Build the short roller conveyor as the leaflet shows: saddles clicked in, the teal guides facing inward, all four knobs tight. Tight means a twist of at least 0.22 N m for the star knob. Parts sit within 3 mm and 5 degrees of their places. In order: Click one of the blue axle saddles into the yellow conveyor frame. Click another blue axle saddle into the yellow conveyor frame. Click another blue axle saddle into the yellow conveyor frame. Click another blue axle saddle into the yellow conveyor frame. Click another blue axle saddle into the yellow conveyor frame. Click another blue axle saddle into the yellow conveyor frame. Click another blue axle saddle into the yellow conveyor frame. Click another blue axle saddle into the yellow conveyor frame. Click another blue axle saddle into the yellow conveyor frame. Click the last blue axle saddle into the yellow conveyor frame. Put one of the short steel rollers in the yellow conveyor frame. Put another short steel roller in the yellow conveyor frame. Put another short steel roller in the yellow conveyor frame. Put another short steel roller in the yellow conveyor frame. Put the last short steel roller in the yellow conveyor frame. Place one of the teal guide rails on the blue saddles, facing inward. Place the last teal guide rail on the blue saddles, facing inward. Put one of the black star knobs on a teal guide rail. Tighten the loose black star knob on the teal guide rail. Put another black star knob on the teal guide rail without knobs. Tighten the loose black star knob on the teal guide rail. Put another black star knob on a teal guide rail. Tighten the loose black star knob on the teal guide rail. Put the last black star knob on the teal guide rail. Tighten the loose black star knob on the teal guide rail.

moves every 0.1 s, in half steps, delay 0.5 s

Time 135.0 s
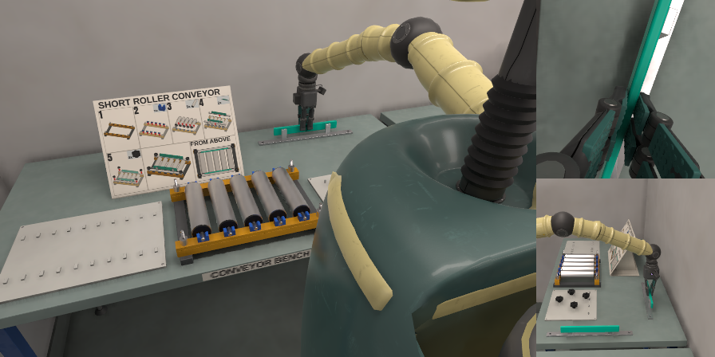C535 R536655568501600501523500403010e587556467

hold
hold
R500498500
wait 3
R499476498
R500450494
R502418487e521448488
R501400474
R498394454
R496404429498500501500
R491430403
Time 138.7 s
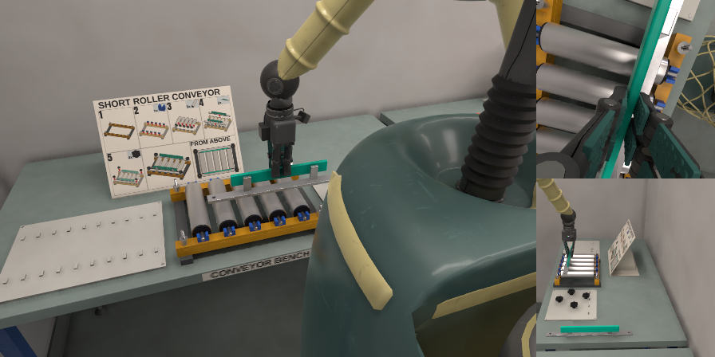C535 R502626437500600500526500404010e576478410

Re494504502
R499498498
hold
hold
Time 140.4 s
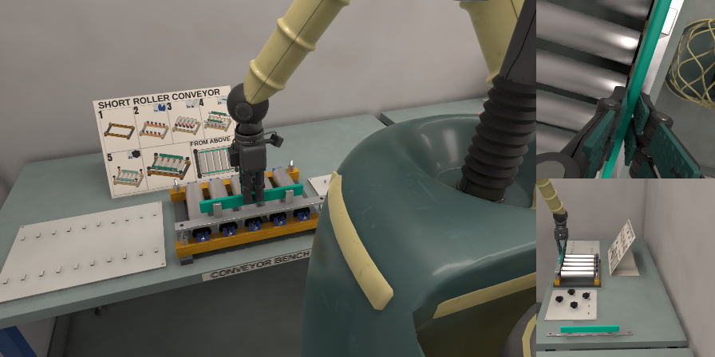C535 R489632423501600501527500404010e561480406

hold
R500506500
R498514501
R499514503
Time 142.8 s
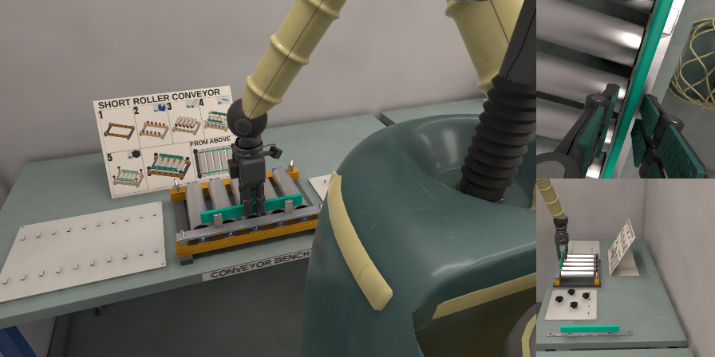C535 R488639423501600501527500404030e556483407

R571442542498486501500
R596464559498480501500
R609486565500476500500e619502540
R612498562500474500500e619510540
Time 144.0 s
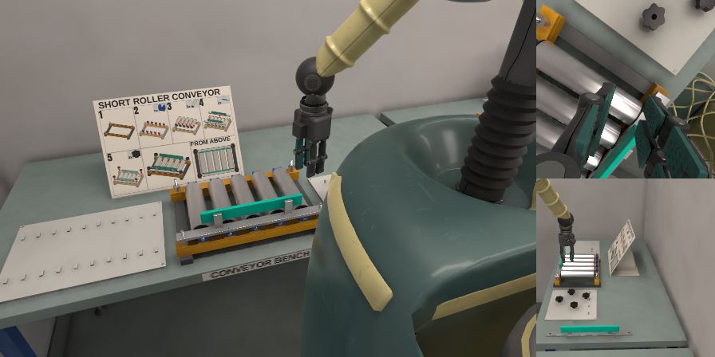C535 R532625450499600500561501421034e613483421

R612498570499460498500
R614496569499460498500
R615496571502460499500e605558485
R612496570502460499500e596560482
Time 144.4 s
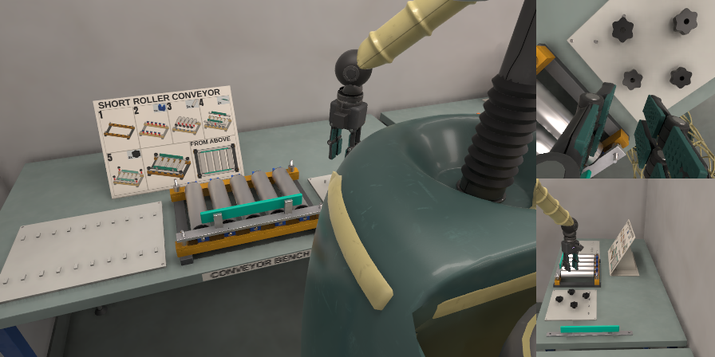C535 R556625465500600500581500442034e641492424

R612498570501462497500e583558483
R612498570501464497500e572556482
R615498571501464497500e566552482
R614500569501466497500e557552486
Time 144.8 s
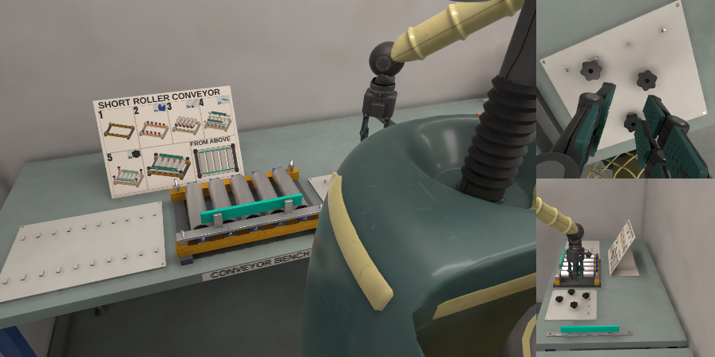C535 R581625480499600500595501469034e666505422

R612504568501468497500e547548489
R606522564501472497500e537550497
R598544558501474497500
R573570544501478497500
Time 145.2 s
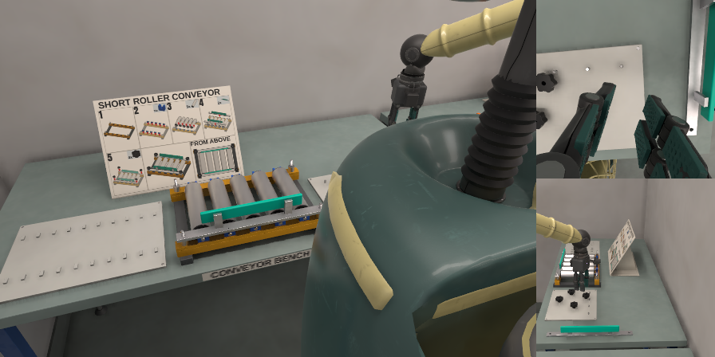C535 R605624496499600500600501497034e683518418

R546584528502482499500
R522574513
R508552504
R498524501
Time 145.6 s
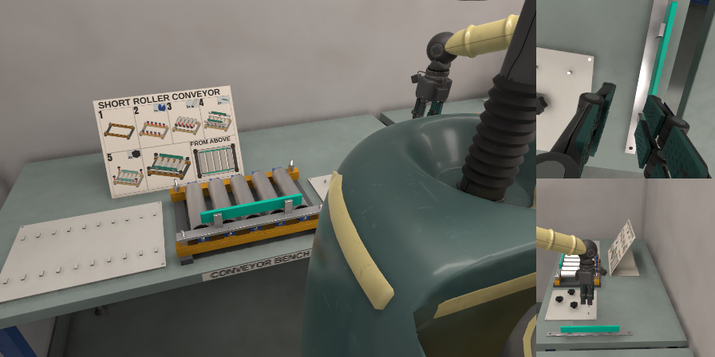C535 R628630510499600499598501518034e692530417

R496506499502498499500e501506502
Re502504499
R500498500
R500500500
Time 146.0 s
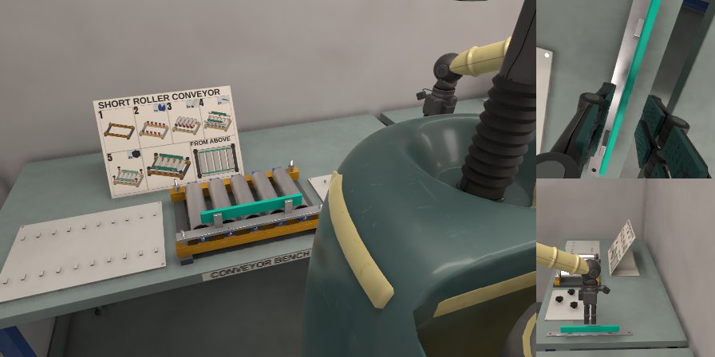C535 R635645514499600499597501526034e693536421

R498512501
R497526499
R500534500501500497500
R500534500
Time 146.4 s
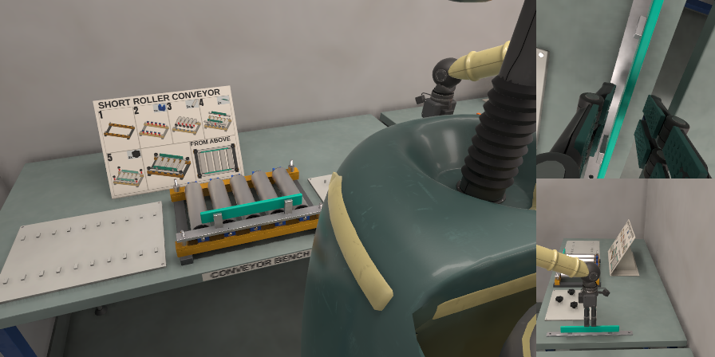C535 R635646514500600500596500527034e693537422

R499524498500500500500
R499512498
R499504498
hold
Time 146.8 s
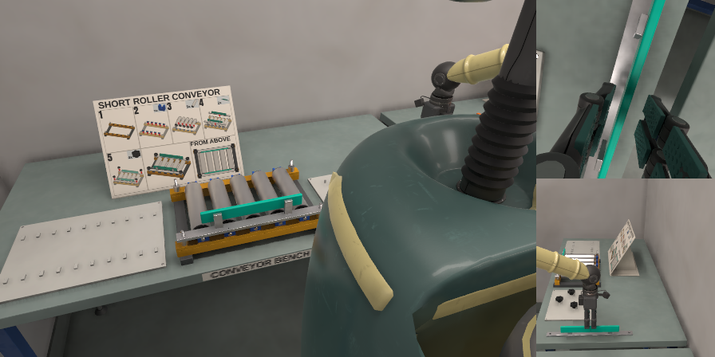C535 R635651514500600500596500527034e692538423

R497498499500500500466
hold
hold
hold
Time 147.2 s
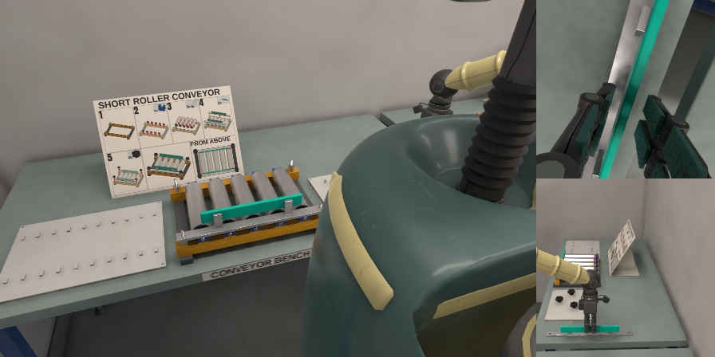C535 R635655514500600500596500527034e691539425

hold
hold
hold
hold
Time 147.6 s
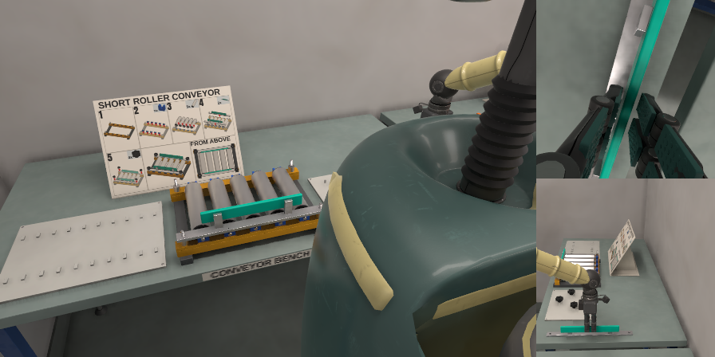C535 R635655514500600500596500527010e691539425

hold
hold
R499498498
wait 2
R497478499e509500490
R497454499500502500500
R490424497500506500500
R478404493500512500500
R453400487500518500500e488454483
R430410483500522500500e475450494
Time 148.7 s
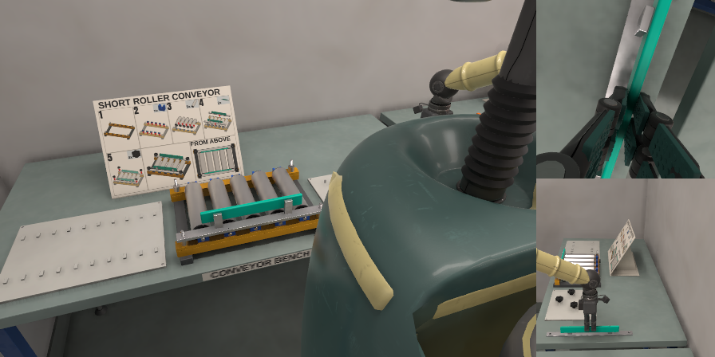C535 R635654513500600500596500527010e692539424

R408434480500524500500e457446509
R393456475500528500500e444446520
R387478471500530500500e435450526
R385488471500530500500e430452530
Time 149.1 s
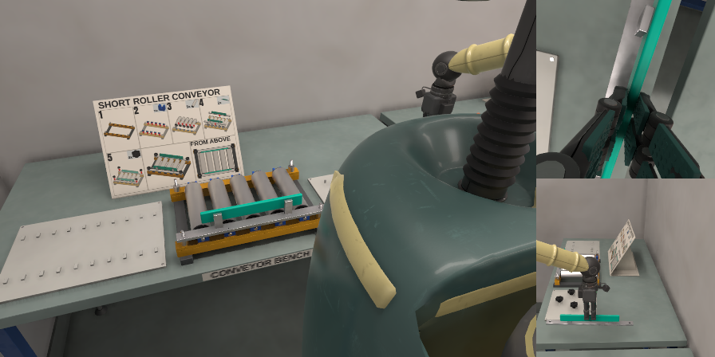C535 R630636512500600500598500518010e692531420

R383492470500532500500e422456532
R377492472501534502500
R380496473501534502500
R382496473499536503500
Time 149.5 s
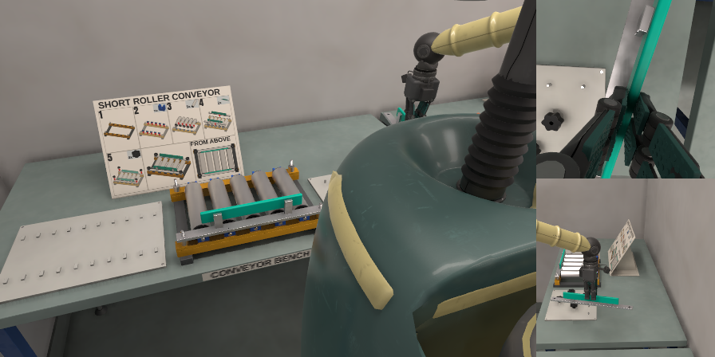C535 R609626507501600501600499498010e680519423

R382498473499538503500
R380496473501538502500e398466524
R379496471500536500500e397468520
R383498470500536500500e394470517
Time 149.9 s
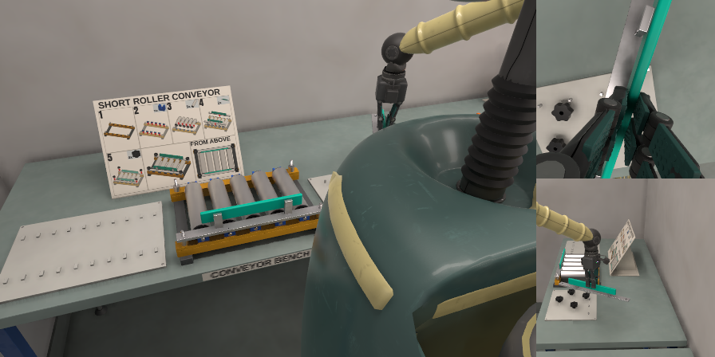C535 R584625500501600501596499473010e661509429

R384498474501536502500e393474511
R384498474501536502500e392476507
R384496474501536502500e391482503
R382496475501534502500e389484500
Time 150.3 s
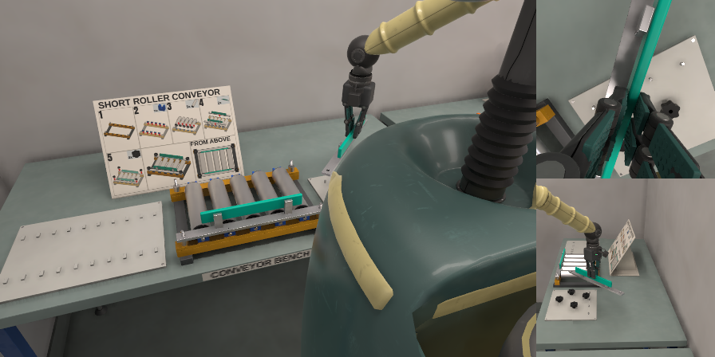C535 R558625494501600500585499447010e638501434

R382500475501532502500e389490498
R384502472500532500500e390494495
R383502470500530500500e390498491
R381500471503528501500e393500488
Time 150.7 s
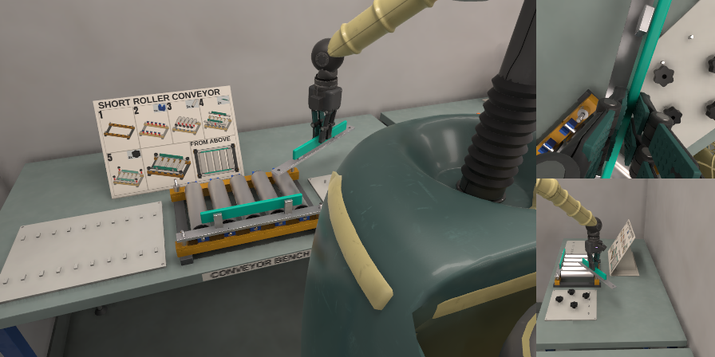C535 R534625488501600500567500426010e614496435

R381498471503526501500e397504486
R386500473501522502500e401510485
R396506476501518502500e412516487
R412512481501514502500e424518491
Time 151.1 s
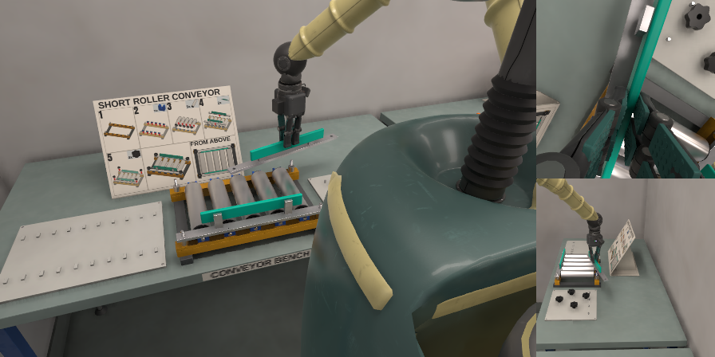C535 R509626481501600500547499412010e590494434

R440518488501508502500e446518498
R468520493501504502500
R488512496
R497502499
